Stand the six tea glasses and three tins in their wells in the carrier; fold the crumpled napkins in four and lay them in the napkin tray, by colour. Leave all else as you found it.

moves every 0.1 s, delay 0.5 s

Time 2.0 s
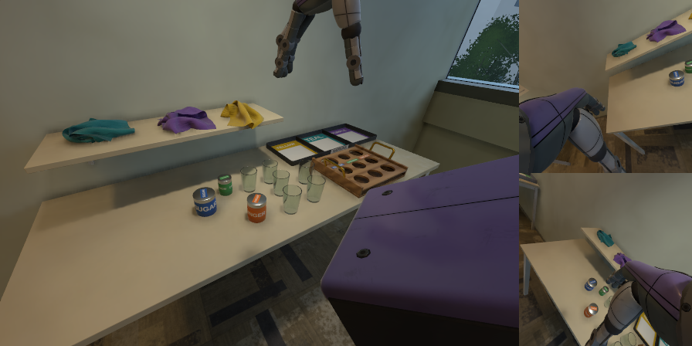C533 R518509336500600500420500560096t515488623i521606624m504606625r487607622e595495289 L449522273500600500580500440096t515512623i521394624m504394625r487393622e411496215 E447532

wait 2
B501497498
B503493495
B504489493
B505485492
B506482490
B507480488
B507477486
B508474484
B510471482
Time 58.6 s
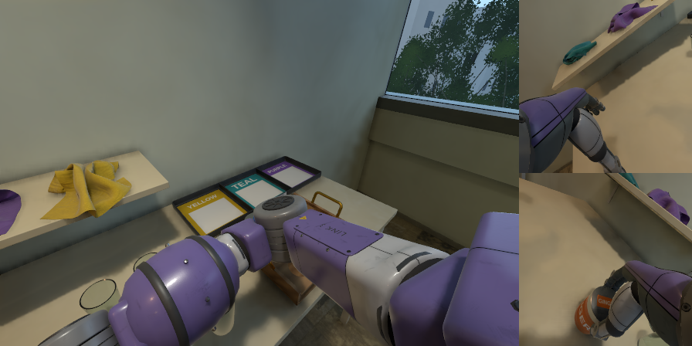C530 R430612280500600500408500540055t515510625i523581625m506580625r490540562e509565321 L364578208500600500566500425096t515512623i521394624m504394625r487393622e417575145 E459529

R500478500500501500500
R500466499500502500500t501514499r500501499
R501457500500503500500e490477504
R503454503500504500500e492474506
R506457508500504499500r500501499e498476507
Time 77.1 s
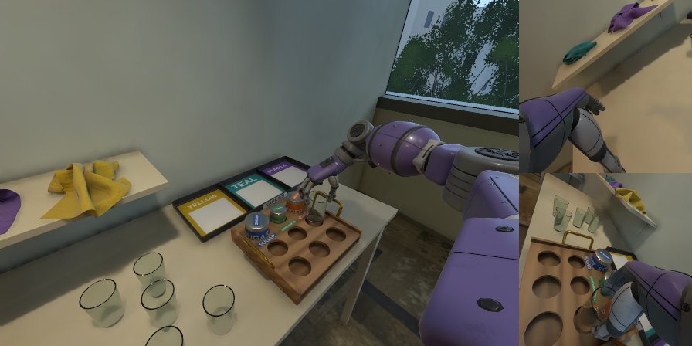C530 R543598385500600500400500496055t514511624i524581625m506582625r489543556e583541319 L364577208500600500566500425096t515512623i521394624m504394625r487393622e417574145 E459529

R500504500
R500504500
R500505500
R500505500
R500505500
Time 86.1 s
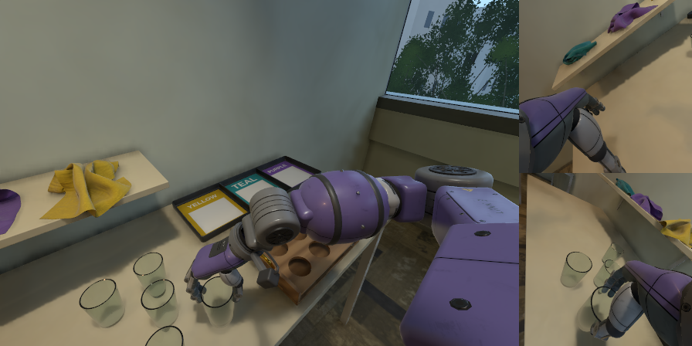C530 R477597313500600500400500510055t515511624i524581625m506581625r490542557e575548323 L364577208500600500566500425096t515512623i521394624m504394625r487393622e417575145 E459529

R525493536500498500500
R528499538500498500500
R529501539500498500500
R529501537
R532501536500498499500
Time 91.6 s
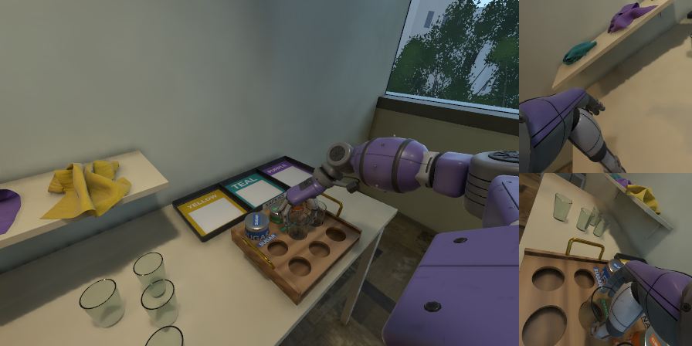C530 R527607371500600500400500496055t515510624i524581625m506581625r490542556e588540315 L364577208500600500566500425096t515512623i521394624m504394625r487393622e417575145 E459529

Rt500494500i500507500m500507500r500499503
Rt500496500r500499505
Rr500499505
Rr500499506
Rr500500505
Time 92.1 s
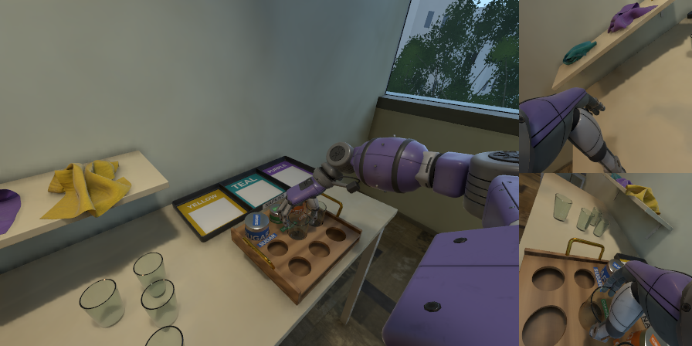C530 R527607371500600500400500496060t515508624i524583625m506583625r490542556e588540315 L364577208500600500566500425096t515512623i521394624m504394625r487393622e417575145 E459529

Rr500500504
hold
hold
R500490500
R500479499500501500500
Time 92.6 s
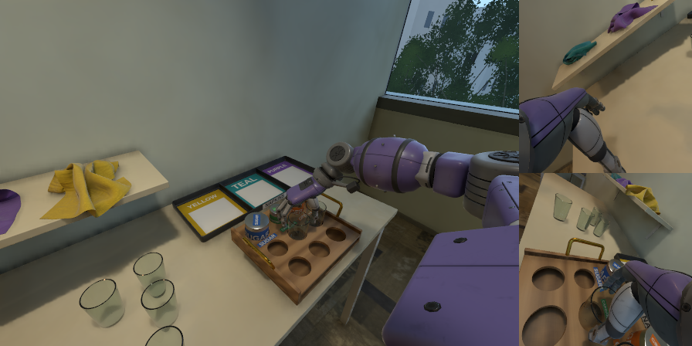C530 R527607371500600500400500496071t515503624i524589625m506589625r490540564e588540315 L364577208500600500566500425096t515512623i521394624m504394625r487393622e417575145 E459529

R498468498
R494464494500501500500i500501500m500501500
R484473485500502500500
R474485475500502500500t500499500i500501500m500502500
R470494470499502500500m500501500
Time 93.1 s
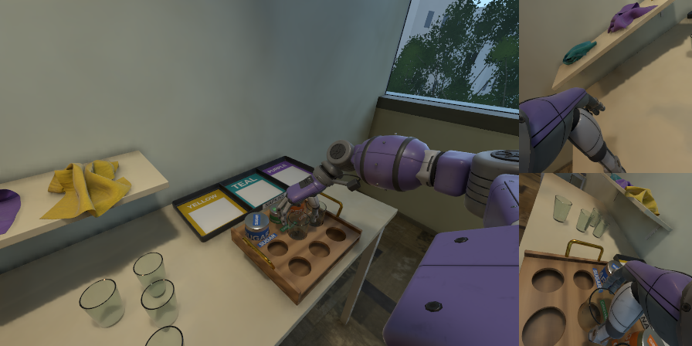C530 R527602371500600500400500497071t515503624i524589625m506589625r490540566e589539314 L364577208500600500566500425096t515512623i521394624m504394625r487393622e417574145 E459529

R468498468t500499500i500501500m500501500
R467500468500501501500
R466500467500502501500t500499500i500502500m500501500
R467500468m500501500
R467500467500501500500t500498500m500502500
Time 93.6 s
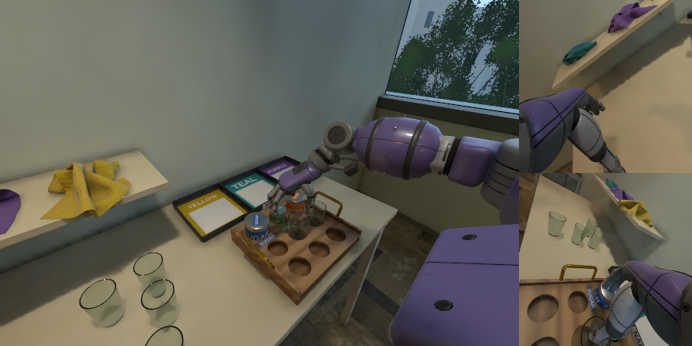C530 R516590361501600500400501500073t515503624i524590625m506591625r490540566e592535312 L364577208500600500566500425096t515512623i521394624m504394625r487393622e417574145 E459529

R468500468500502500500
R468500467i500501500
R469501467500502500500
R470502465t500499500i500502500m500501500e482514512
R470501465499502501500e477512513
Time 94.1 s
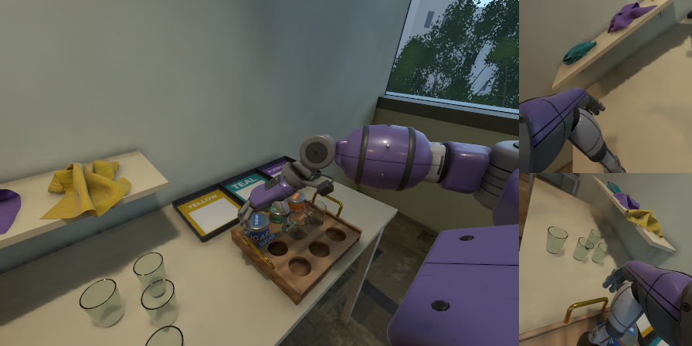C530 R499590343500600500400500503076t515501624i524592626m506592625r490540566e589537314 L364577208500600500566500425096t515512623i521394624m504394625r487393622e417574145 E459529

R471500465t500498500m500502500e474515513
R472501464500501500500t500499500m500501500
R473502464500502500500t500499500i500501500m500501500
R472501464
R472501464500501500500t500499500i500502500m500501500
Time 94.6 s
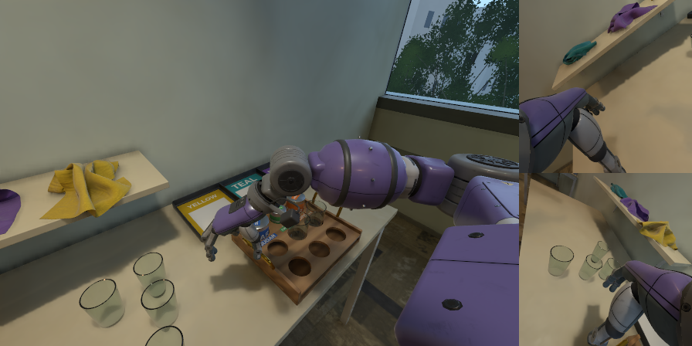C530 R482591325500600500400500506079t515500624i524594626m506594625r490540566e580545321 L364577208500600500566500425096t515512623i521394624m504394625r487393622e417574145 E459529

R472503464500502500500m500501500
R473507466
R481518475500501500500
R490529485
R496532493
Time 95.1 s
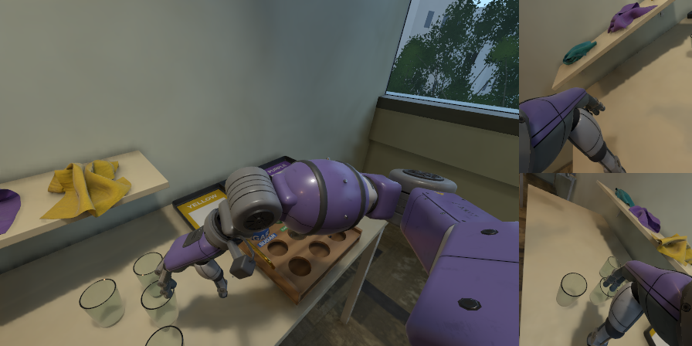C530 R468591307500600500400500509082t515498624i524595626m506595625r490540566e565554326 L364577208500600500566500425096t515512623i521394624m504394625r487393622e417574145 E459529

R499527498
R500521500
R501514501
R501507500
hold
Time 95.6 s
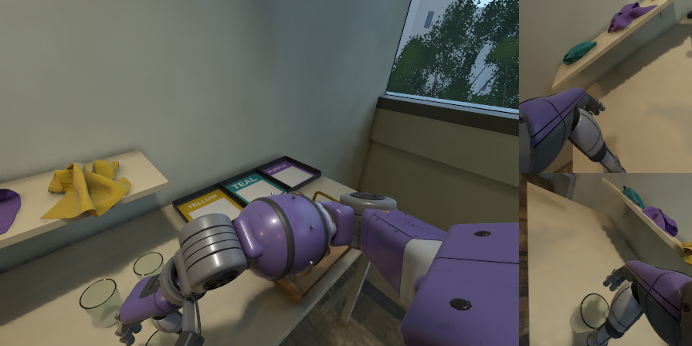C530 R457602293501600500401501511084t515498624i524597626m506596625r490540566e547568326 L364577208500600500566500425096t515512623i521394624m504394625r487393622e417574145 E459529

hold
hold
Rt500506500i499495500m500495500
Rt500512500i499489500m500489500
Rt500512500i500489500m500488500
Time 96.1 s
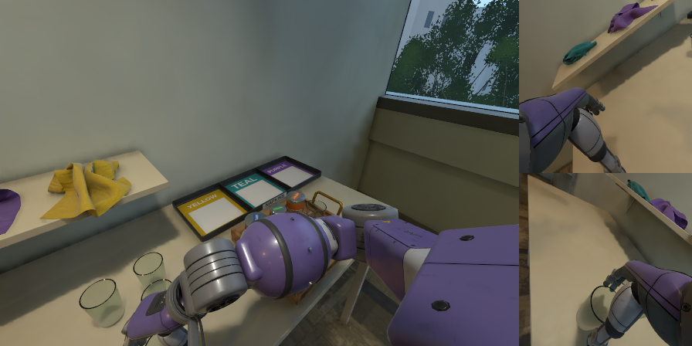C530 R458609293500600500401500511084t515498624i524597626m506596625r490540566e549570324 L364577208500600500566500425096t515512623i521394624m504394625r487393622e417574145 E459529

Rt500512500i500489500m500488500
Rt500502500i501500500m500499500
Rt500505500i500499500m500498499r500500499
Rt500510500i500497500m500496499r500500497
Rt501511499i499495500m500495499
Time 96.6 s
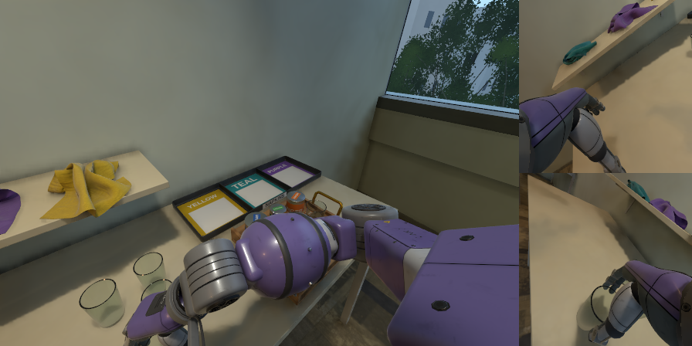C530 R458609293500600500401500511067t515506624i523589626m506588625r490540566e549570324 L364577208500600500566500425096t515512623i521394624m504394625r487393622e417574145 E459529

Rt501511499i499494500m500493499r500500497
Rm500492499r500500497
Rt500511499
Rr500500497
hold
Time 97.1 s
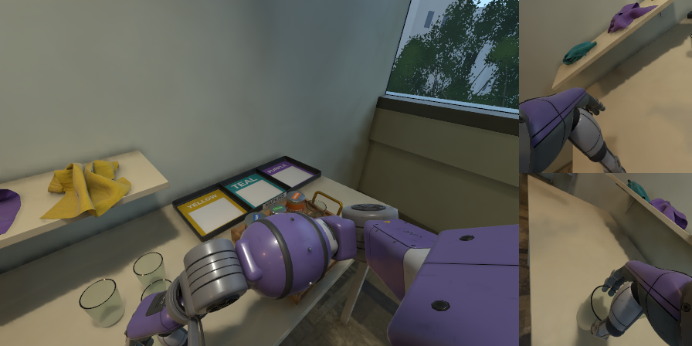C530 R458609293500600500401500511056t515512625i524583626m506583625r490540563e549570324 L364577208500600500566500425096t515512623i521394624m504394625r487393622e417574145 E459529

R500494500r500501497
R500484500e498490506
R500472500500499500500
R500462499500498500500r500501499
R500456500500498500500
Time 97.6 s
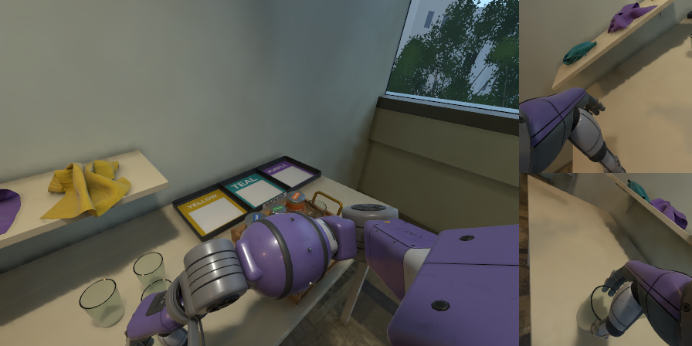C530 R458609293500600500401500511055t515512625i524583626m506583625r490540559e549570324 L364577208500600500566500425096t515512623i521394624m504394625r487393622e417574145 E459529

R501453500500498500500
R506460507500498500500r500501499
R514470520500498500500
R521480531500498500500
R524491536500498500500
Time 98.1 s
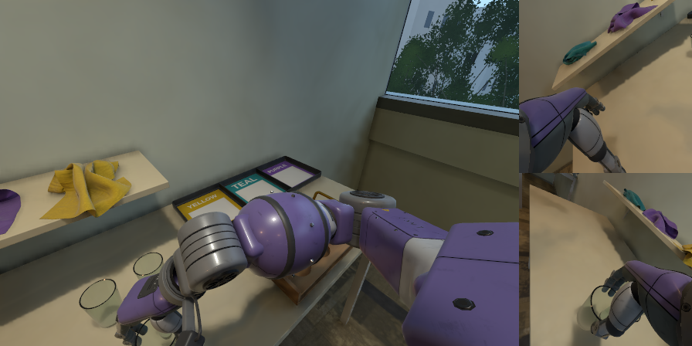C530 R458595293500600500400500509055t515512625i524583626m506582625r490542557e547565327 L364577208500600500566500425096t515512623i521394624m504394625r487393622e417574145 E459529

R525498539500498500500
R525500539
R525500539500499500500
R526500538500498499500
R528499538500498499500
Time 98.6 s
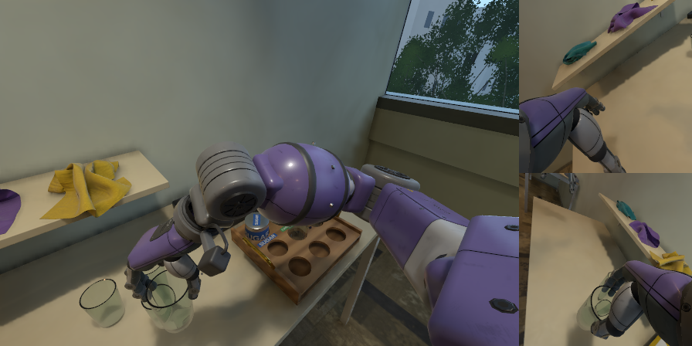C530 R466578305500600501400500505055t515512625i524583626m506582625r490543556e557552329 L364577208500600500566500425096t515512623i521394624m504394625r487393622e417575145 E459529

R530500537500498500500
R531501535
R532502533500499500500
R533502533500498499500
R533502532
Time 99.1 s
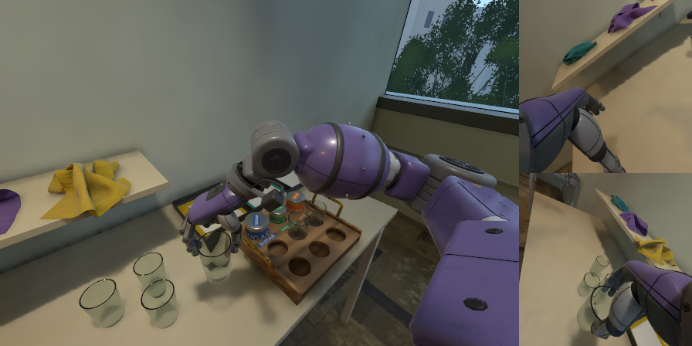C530 R479578324500600500400500502055t515512625i524583626m506582625r490543556e573547324 L364577208500600500566500425096t515512623i521394624m504394625r487393622e417575145 E459529

R533501533500498500500
R533502532
R528510526501499500500
R518523517501499499500
R510530509
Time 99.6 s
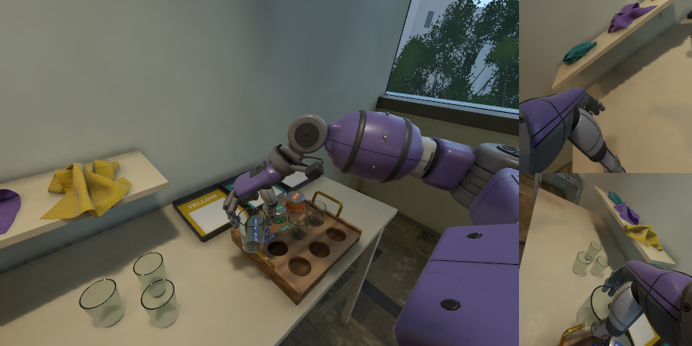C530 R496579343500600500400500499055t515512625i524583626m506582625r490543556e586539317 L364577208500600500566500425096t515512623i521394624m504394625r487393622e417575145 E459529

R504531504
R501525501t499511498i500495499
R500517499
R500510500
R500504500
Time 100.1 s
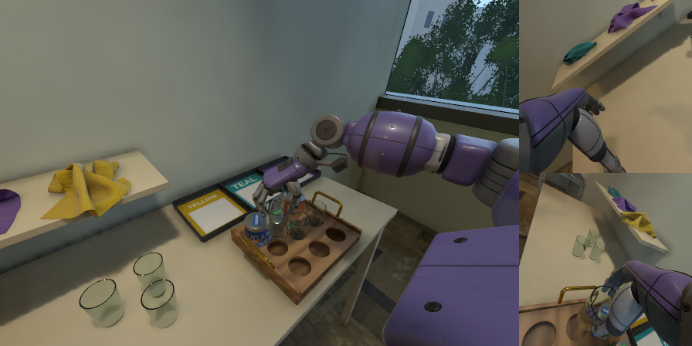C530 R510586356500600500400500496055t515512625i524583626m506582625r490543556e590536313 L364577208500600500566500425096t515512623i521394624m504394625r487393622e417575145 E459529

hold
hold
R500501500
R500503499
R500505499t501512499m500494499
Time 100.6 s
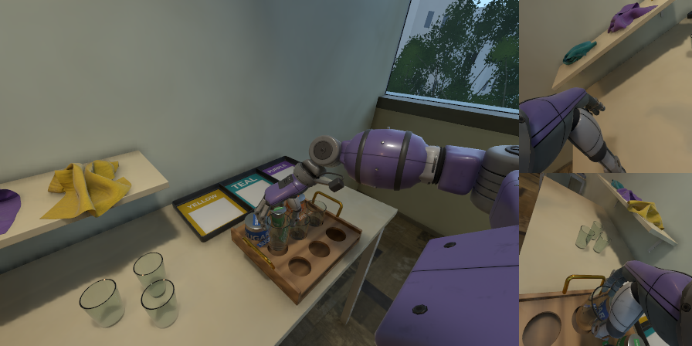C530 R511596357500600500400501496055t514512624i524582625m506582625r490543556e590538314 L364577208500600500566500425096t515512623i521394624m504394625r487393622e417575145 E459529

R501505499
R500505500
R500504500
R500505500
R500505500
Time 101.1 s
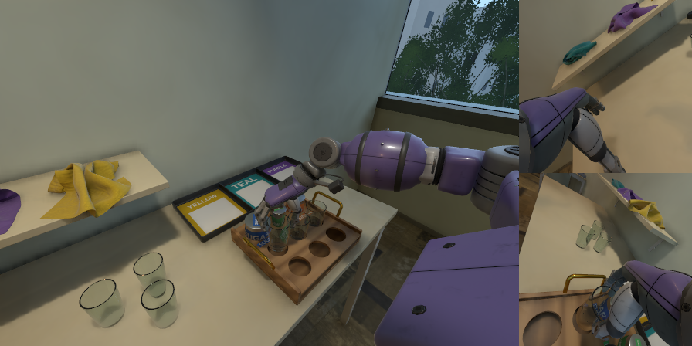C530 R511598357501600500400501496055t514512624i524582625m506582625r490543556e590538314 L364577208500600500566500425096t515512623i521394624m504394625r487393622e417574145 E459529

R500505500
R500504500
R500504500
R500505500
R500505500t502512499
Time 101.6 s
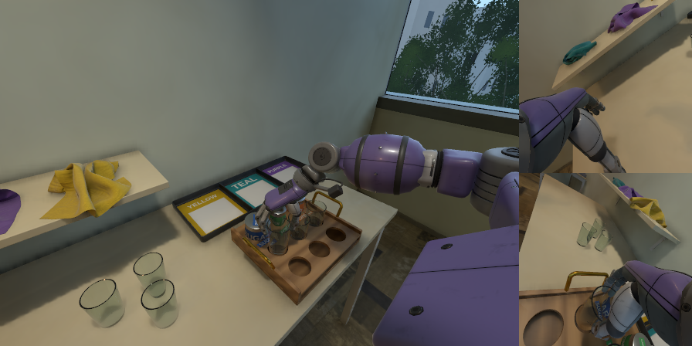C530 R511600357501600500400501496055t514512624i524582625m506582625r490543556e590538314 L364577208500600500566500425096t515512623i521394624m504394625r487393622e417574145 E459529

R500505500
R500505500
R500505500
R500505499
R500505499
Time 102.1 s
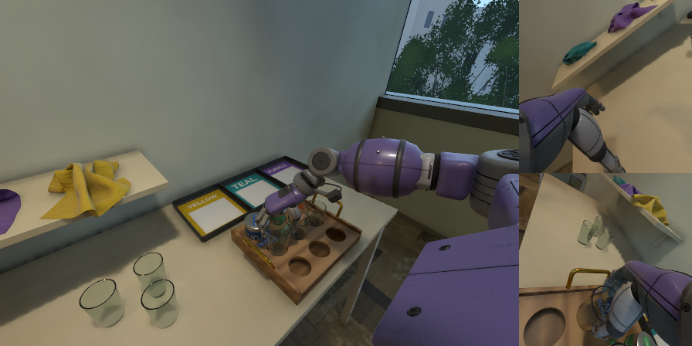C530 R511603357501600500400501496055t514512624i524582625m506582625r490543556e589539314 L364577208500600500566500425096t515512623i521394624m504394625r487393622e417574145 E459529

R500504500
R500504500
R500500500
hold
hold
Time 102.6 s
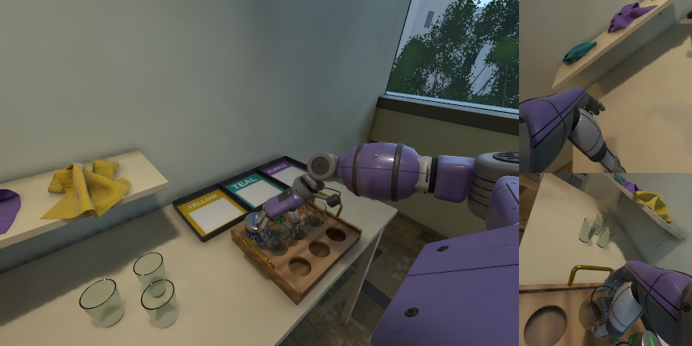C530 R511606357501600500400501496055t516512624i524582625m506582625r490543556e589540314 L364577208500600500566500425096t515512623i521394624m504394625r487393622e417575145 E459529

hold
hold
hold
Rt499510499i499496500
Rt500504500i500498500m500498500
